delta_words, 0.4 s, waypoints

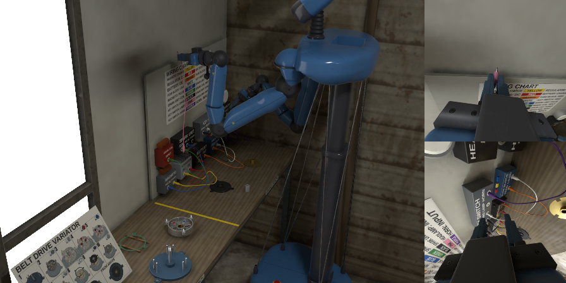R 133 967 2595, -68 72 -12, 73 69 -4, 40. L -139 566 2207, -79 12 60, 61 0 79, 10. Base. Camera 1256, 0 41 91, 100 -1 0

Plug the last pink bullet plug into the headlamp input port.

R left 14 down 6 near 41 tipnear 22 cw 13 tipleft 2 L right 43 up 2 away 90 tipnear 1 ccw 1 tipright 1 close 10 B500500500
